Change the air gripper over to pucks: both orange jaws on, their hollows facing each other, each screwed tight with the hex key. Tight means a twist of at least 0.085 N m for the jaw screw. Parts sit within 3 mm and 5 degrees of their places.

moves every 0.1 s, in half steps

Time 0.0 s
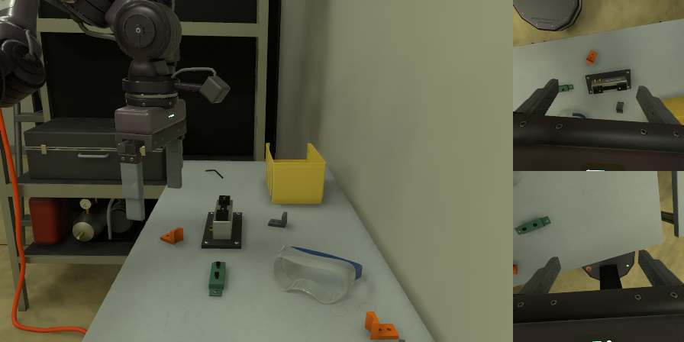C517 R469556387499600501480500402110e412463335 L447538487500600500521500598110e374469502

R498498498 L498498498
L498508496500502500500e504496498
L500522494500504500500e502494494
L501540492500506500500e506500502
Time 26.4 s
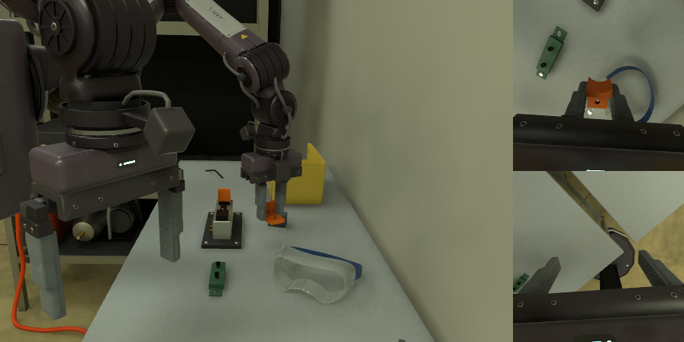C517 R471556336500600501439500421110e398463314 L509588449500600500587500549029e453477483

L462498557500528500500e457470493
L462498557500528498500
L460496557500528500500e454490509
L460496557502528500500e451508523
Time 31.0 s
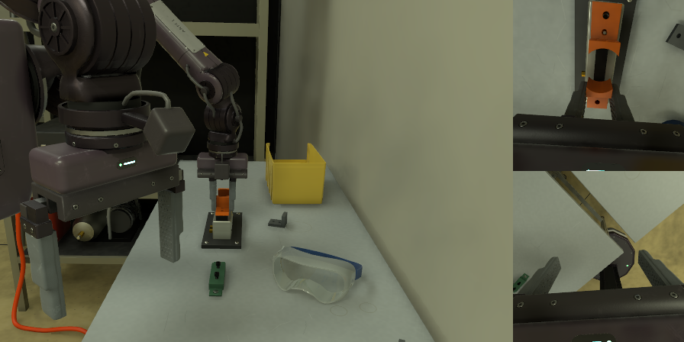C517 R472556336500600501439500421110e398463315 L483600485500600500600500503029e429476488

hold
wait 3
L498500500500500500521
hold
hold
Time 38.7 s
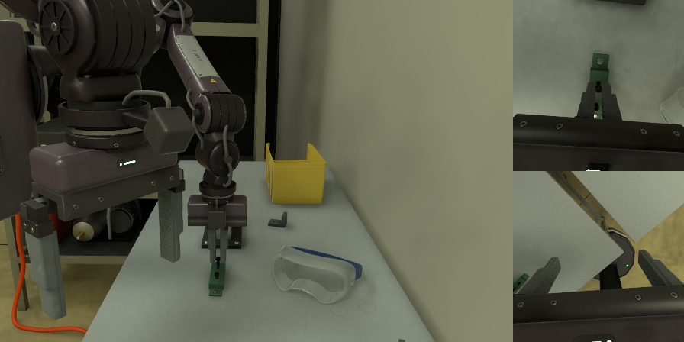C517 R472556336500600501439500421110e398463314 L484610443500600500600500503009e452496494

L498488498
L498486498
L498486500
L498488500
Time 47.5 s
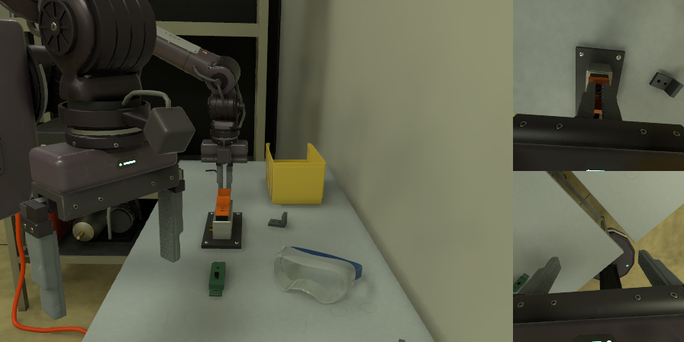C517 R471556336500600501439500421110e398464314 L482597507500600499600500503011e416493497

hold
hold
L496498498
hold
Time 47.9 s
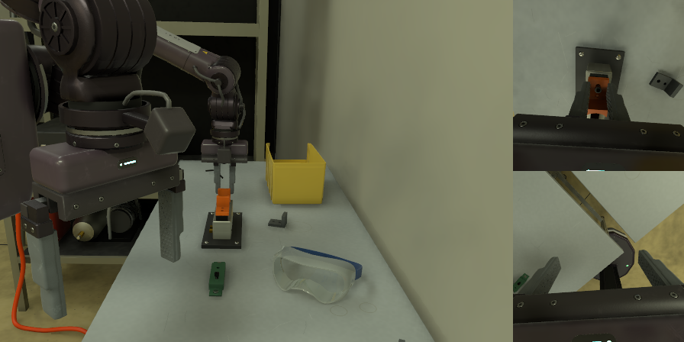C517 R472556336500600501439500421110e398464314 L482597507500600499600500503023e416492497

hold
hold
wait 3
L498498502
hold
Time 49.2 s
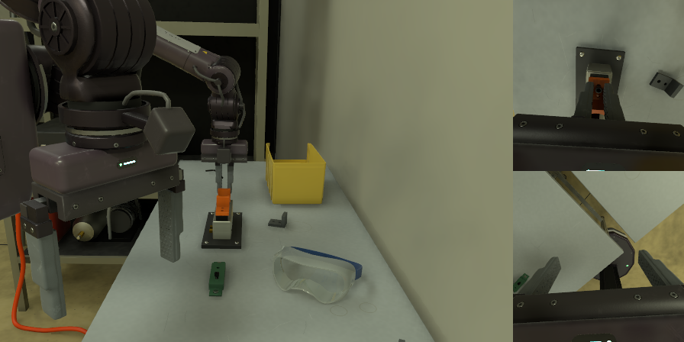C517 R471556336500600501439500421110e398464314 L482597507500600499600500503014e416492497

hold
L498498500500500500497
hold
hold
hold
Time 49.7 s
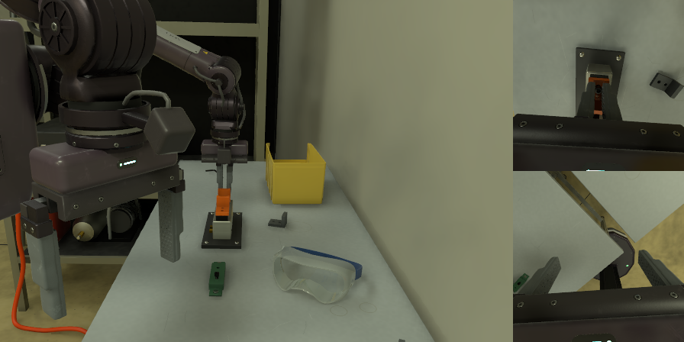C517 R471556336500600501439500421110e398464314 L482597507499600500600501503009e417492497

hold
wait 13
L498498500500508498500
L498498500500520498500
L496498500500528500500
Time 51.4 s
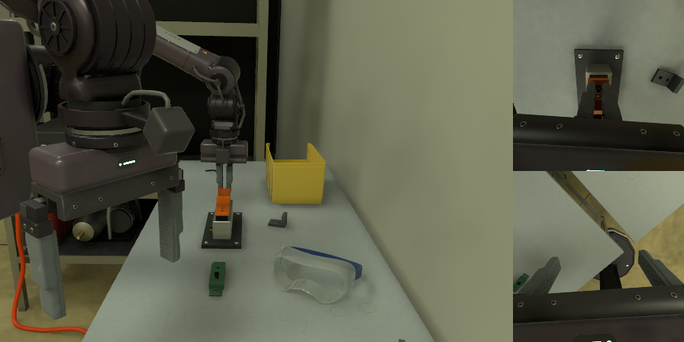C517 R471556336500600501439500421110e398464314 L482597507500600500600500493009e417492497

L496498498500530500500
L496498498500530500500
L496498498500530500500
L498498498500530500500
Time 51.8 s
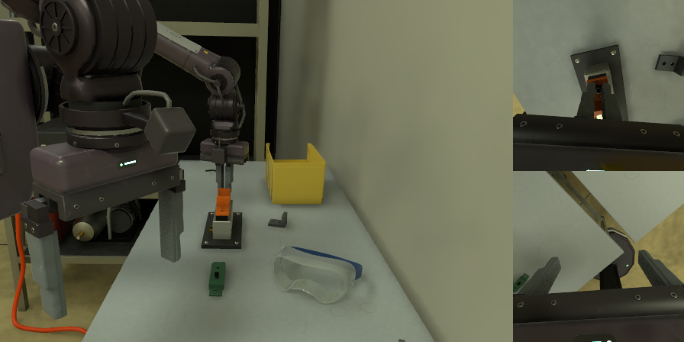C517 R472556336500600501439500421110e398464314 L482597507500600500595500470009e418490496

L498498498500530500500
L498498500500530500500
L498498500500530500500
L498498500500530500500
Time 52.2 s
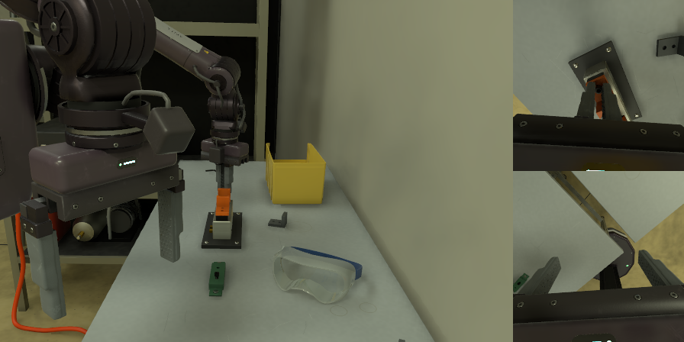C517 R471556336500600501439500421110e398463314 L482597507500600500587500451009e419487495

L498498500500530498500
L498498500500530498500
L498498500500528500500
L498498500500528500500
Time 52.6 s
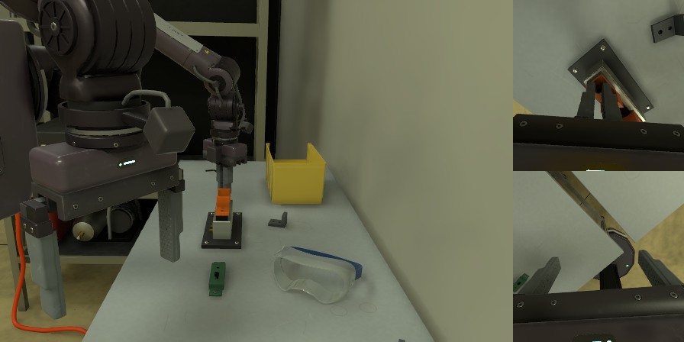C517 R471556336500600501439500421110e398464314 L482597507500600500574500432009e420485494

L498498500500530500500
L498498500500530500500
L498498500500530500500
L498498500500524498500
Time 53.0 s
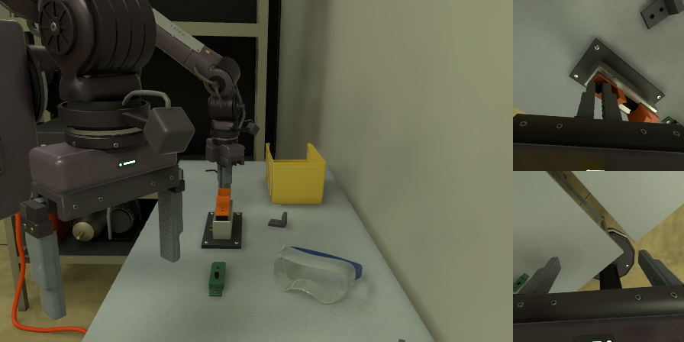C517 R471556336500600501439500421110e398464314 L482597507500600500554500416009e422483493

hold
hold
L498498498500504500500
L498498500500532500500
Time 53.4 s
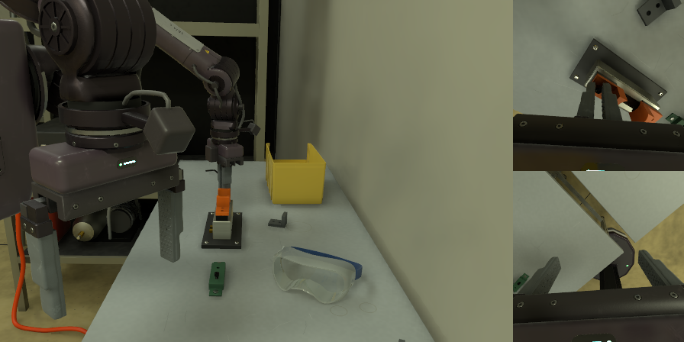C517 R471556336500600501439500421110e398464314 L483597507500600500551500414009e422483493

L498498500500562500500
L498498500500572500500
L498498500500574500500
L498498500500576498500
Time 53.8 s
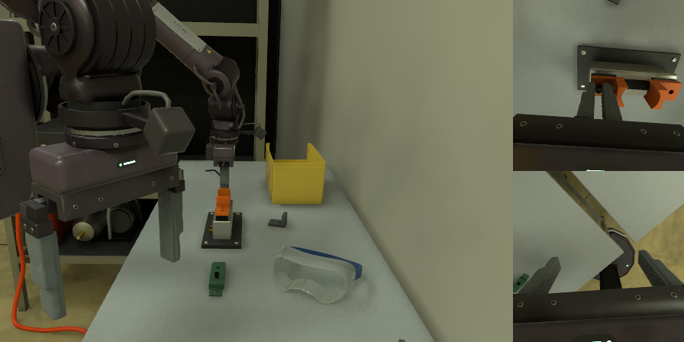C517 R472556336500600501439500421110e398464314 L482597506500600500494500400009e426478490

L498498500500576498500
L498498500500574500500
L498498500500574500500
L498498500500576500500
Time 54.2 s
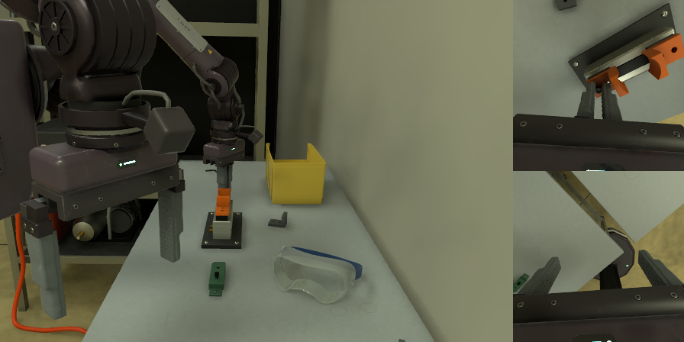C517 R472556336500600501439500421110e398464314 L482597506500600500440499420009e430474487

L498498500500576500500
L498498500500574498500
L498498500500574498500
L498498500500574500500
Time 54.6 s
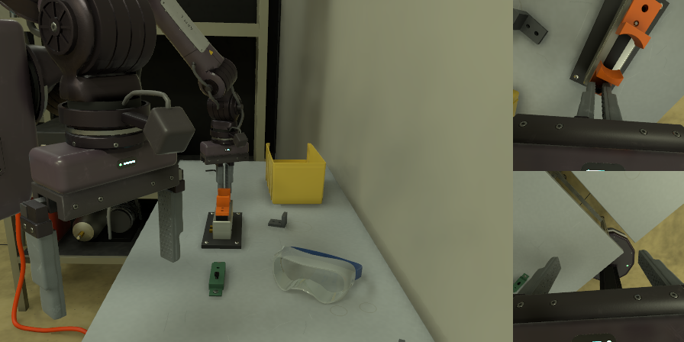C517 R471556336500600501439500421110e398463314 L482597506500600500406500466009e435470483

L498498500500576500500
L498498500500576500500
L498498500500574500500
L498498500500574500500
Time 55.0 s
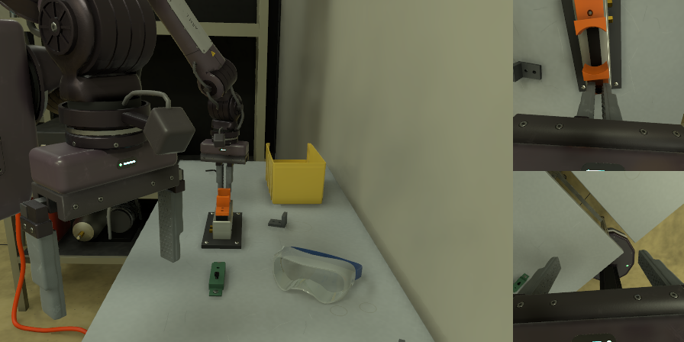C517 R471556336500600501439500421110e398463314 L482597506500600499403500523009e441467478

L498498498500570500500
L498498498500542498500
L498498498500514500500
hold
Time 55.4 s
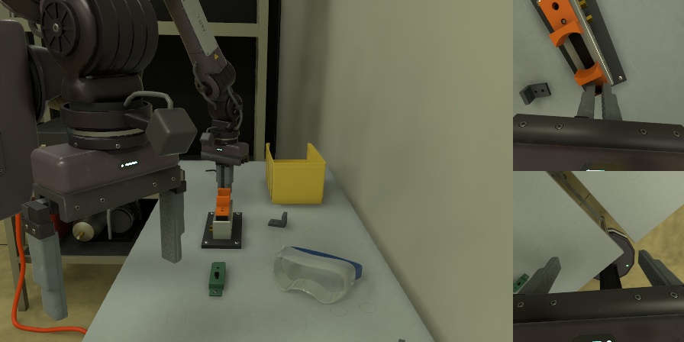C517 R472556336500600501439500421110e398464314 L482597506500600499412500548009e453465470

L496498500
hold
L498498498500500500508
hold
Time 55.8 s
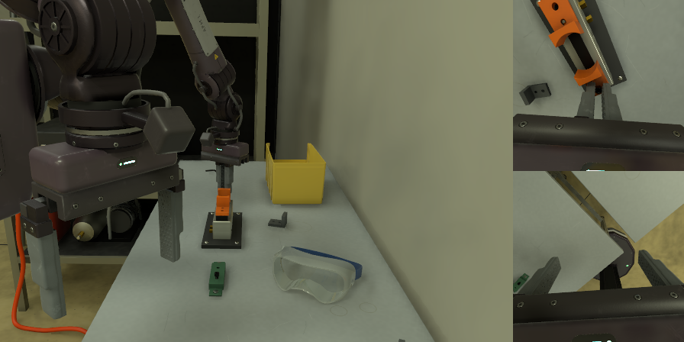C517 R472556336500600501439500421110e398463314 L482597506500600499413500549009e454465469

L498498498
hold
hold
hold
hold
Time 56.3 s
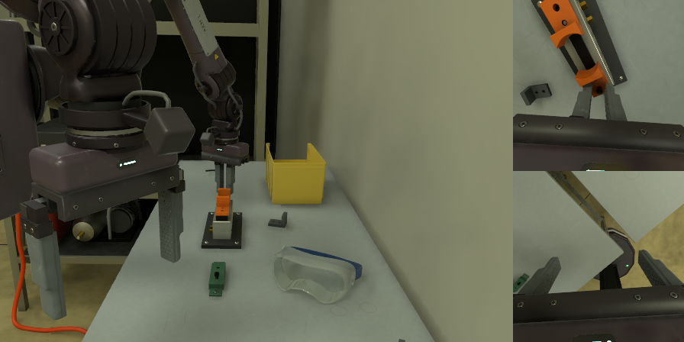C517 R472556336500600501439500421110e398463314 L482597506500600499413500549017e454465469

hold
hold
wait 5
L496498500500486500500
L496498500500462500500
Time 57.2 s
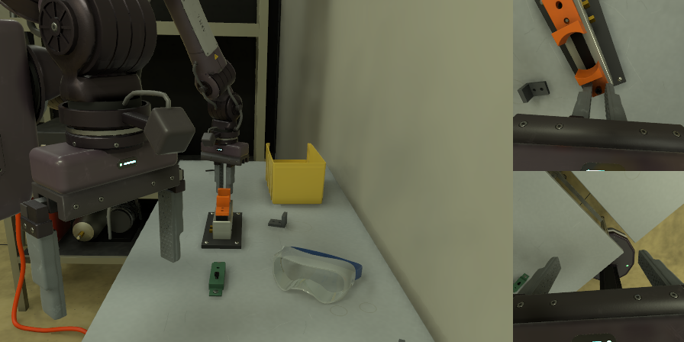C517 R472556336500600501439500421110e398463314 L482597506499600499409500541017e453465469

L498498500500446500500
L498498500500440500500
L498498500500440500500
L498498500500440500500
